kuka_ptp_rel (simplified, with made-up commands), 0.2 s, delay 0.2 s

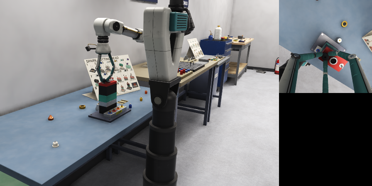R joints 66 49 -67 133 81 -103 165, 438 -154 216, 0 0 -100, 9 -100 0, 21, tips 0 -17 199, 14 7 199, -15 8 199. Torso joints 424. Base. Camera -382 926 548, 46 -84 -29, -87 -49 3

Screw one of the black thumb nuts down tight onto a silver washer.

PTP_REL {A1 0.59, A2 0.24, A3 -0.58, A4 0.00, A5 0.23, A6 0.64, A7 -23.62}
GRIP(33.5)
SET_thumb({thumb_x 0.0, thumb_y -6.9, thumb_z 0.2})
SET_index({index_x 5.9, index_y 3.0, index_z 0.0})
SET_middle({middle_x -4.4, middle_y 2.6, middle_z 0.1})
